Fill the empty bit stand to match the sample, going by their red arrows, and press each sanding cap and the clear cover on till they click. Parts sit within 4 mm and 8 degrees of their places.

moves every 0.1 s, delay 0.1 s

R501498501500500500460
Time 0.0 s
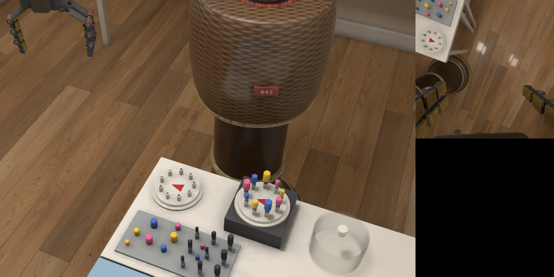C546 R425684489501600500400501498132e488536516

R503500499500501500460
R507504496500502500460
R513510489500504500500
R520516481500507500500
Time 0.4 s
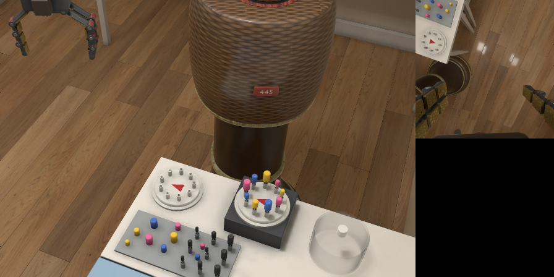C546 R428687486501600501400501503127e488536514

R526523475499509500460
R530527472499510500460
R532528471499511500460
R533528470499512500460
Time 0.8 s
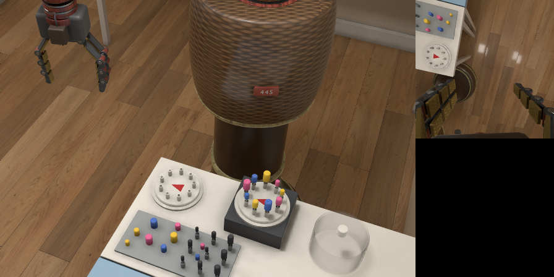C546 R439697475501600501401500516098e488541505

R533528470499512500460
R533529470499511500460
R531527471499511500460
R529524474499510500460
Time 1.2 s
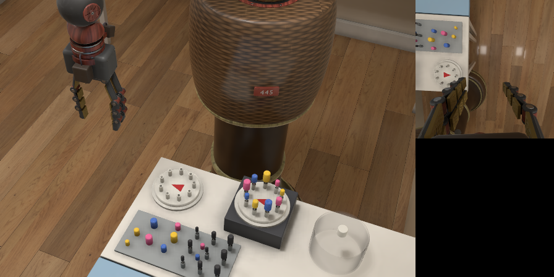C546 R453711460500600501406500534056e488548493

R522518480499508500500
R515512488499505499500
R508505494
hold
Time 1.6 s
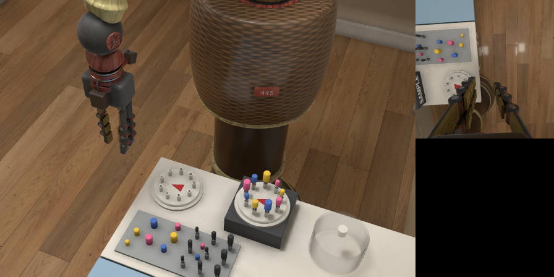C546 R458716455501600501408500540030e489552486

R501499501499500500500
hold
R501498501500500500495
R503501499
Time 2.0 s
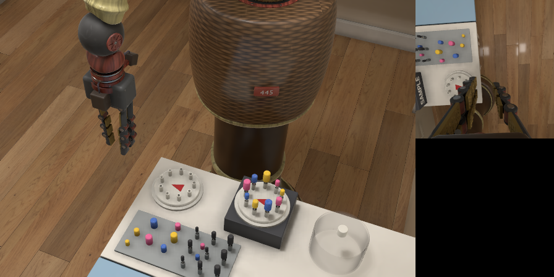C546 R458716455501600500408500540030e489552486

R505505496
R509514491
R513523485
R518532480
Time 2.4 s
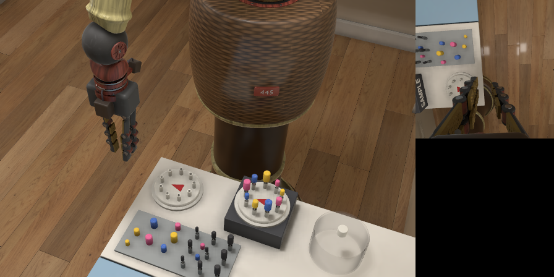C546 R461722451501600501408500540025e489557481

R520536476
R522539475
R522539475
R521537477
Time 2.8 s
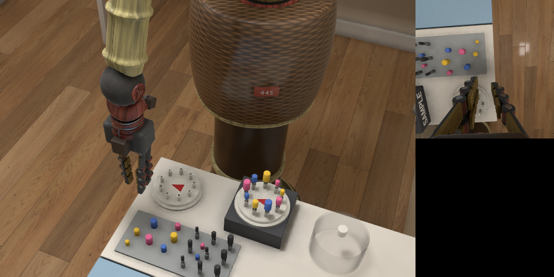C546 R469739440501600501408500540025e490571468

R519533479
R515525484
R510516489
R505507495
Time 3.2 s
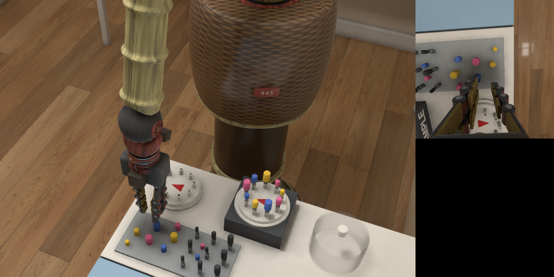C546 R475751432501600501408500540025e492582460

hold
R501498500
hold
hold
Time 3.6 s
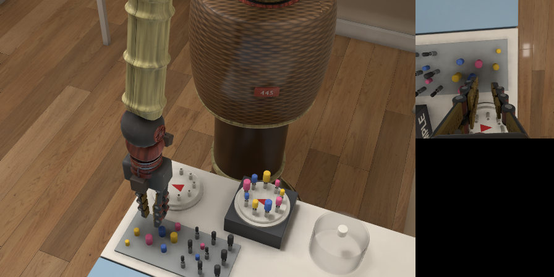C546 R475752432501600500408500540025e492583459

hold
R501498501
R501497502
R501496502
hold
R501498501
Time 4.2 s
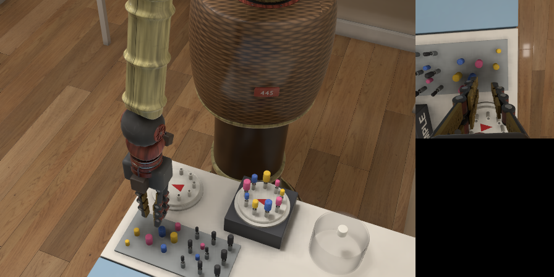C546 R475751432501600500408500540025e493582459

hold
R501499500500501500500
R501498499500503500500
R500498497500505500500
R499498492499509500500
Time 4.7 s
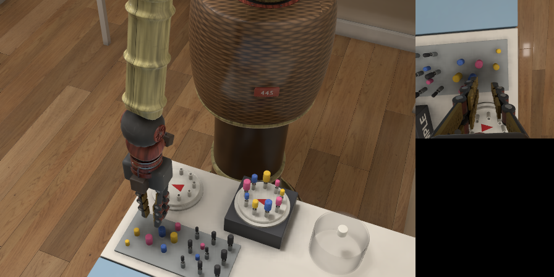C546 R475751431501600501410500543025e493583459

R498499489499513500500
R498498486500517500500
R498498485500518500500
R499499486500517500500
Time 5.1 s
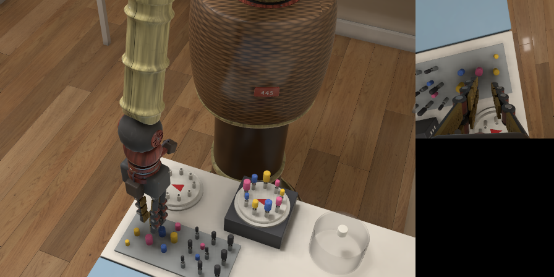C546 R474751426501600500420500560025e493584457

R498499488500515500500
R499498491500511500500
R500498496499507500500
R500498499
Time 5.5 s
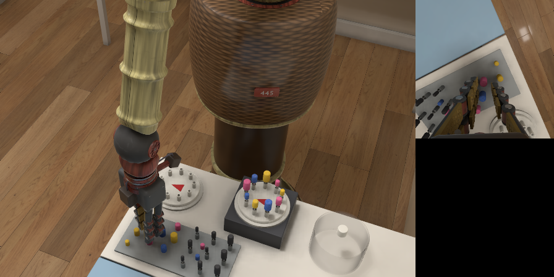C546 R473751421501600501433500574025e493585456

hold
hold
hold
R501502501
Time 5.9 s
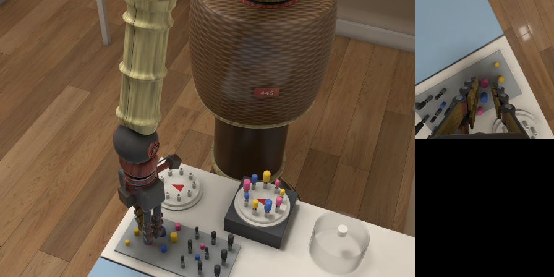C546 R473751421501600500434501575025e493585456

R501506501
R501511501
R501515501
R502514501
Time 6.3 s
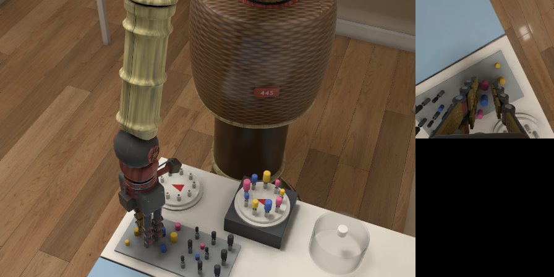C546 R473756421501600500434501575025e492590455

R501508500500500501475
R501503501
R501501502
hold
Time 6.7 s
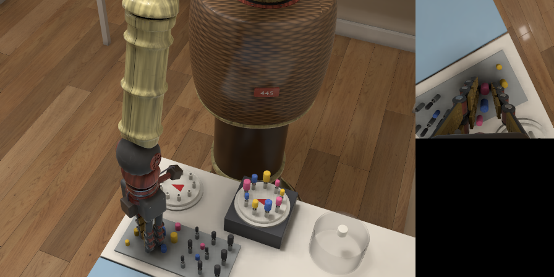C546 R473759421500600500434500575025e492592454

hold
hold
hold
hold
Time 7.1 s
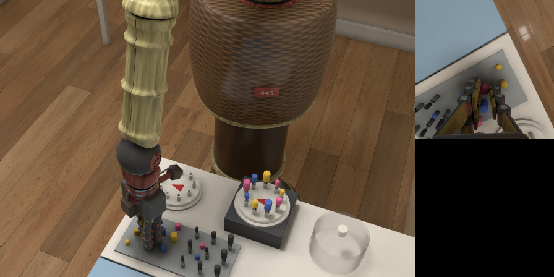C546 R473759421500600500434500575014e492592454

hold
R502491500
R505484499
R514475493
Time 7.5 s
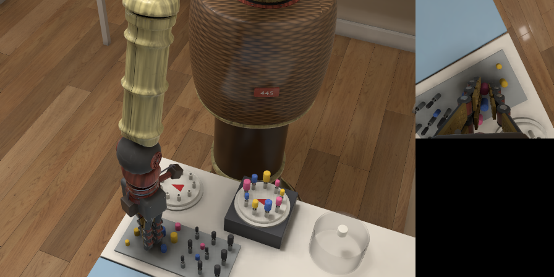C546 R474756420500600500434500575014e493590454

R526472487
R537474479
R546481475
R549485473500500499500
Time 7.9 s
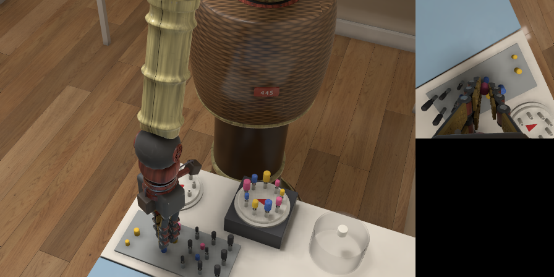C546 R490746411499600500434499575014e505582452

R548487472
R546490474
R541493478
R530498485
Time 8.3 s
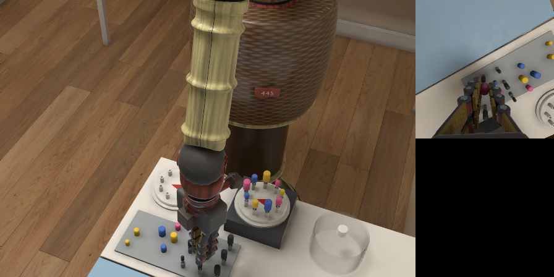C546 R506743400500600500434500575014e519581447

R517502491
R507502497
hold
R500499502
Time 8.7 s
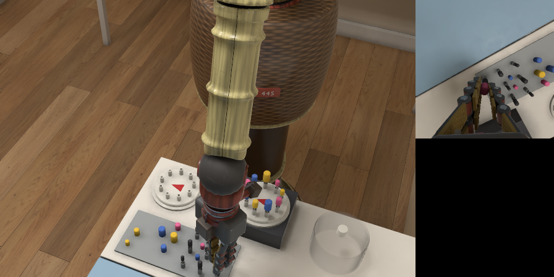C546 R511744398500600500434500575014e521582446

hold
hold
hold
R500501501
R499503501
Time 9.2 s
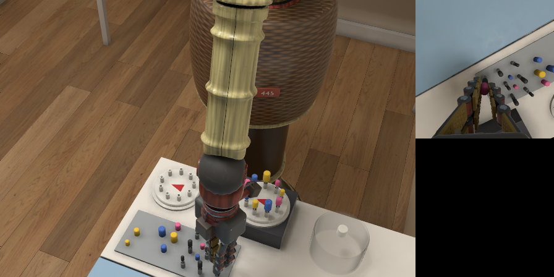C546 R511744398500600500434500575014e521582446

R499506501
R500507501
R500509501
R500509501
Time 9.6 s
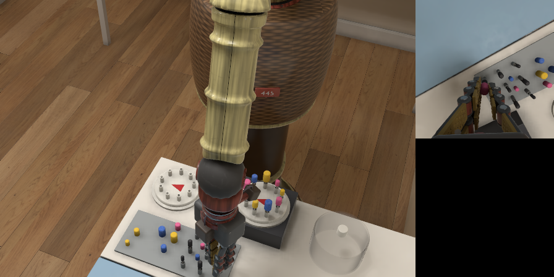C546 R510748398500600500434500575014e521585444

R500509501
R500509501
R500510502
R501510503
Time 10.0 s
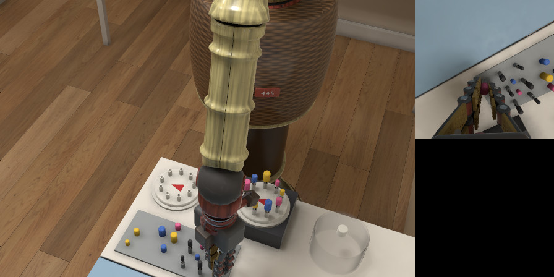C546 R510752398500600500434500575014e521589443

R501509503
hold
hold
R500503502
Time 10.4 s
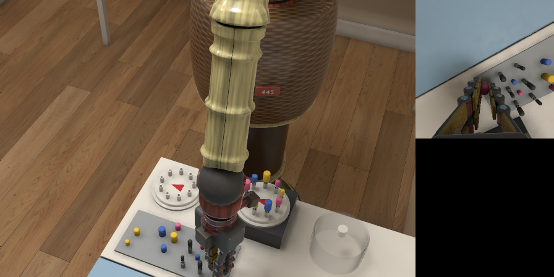C546 R511752398500600499434501575014e521590443

R500497502
R500491501
R500482502
R499467503
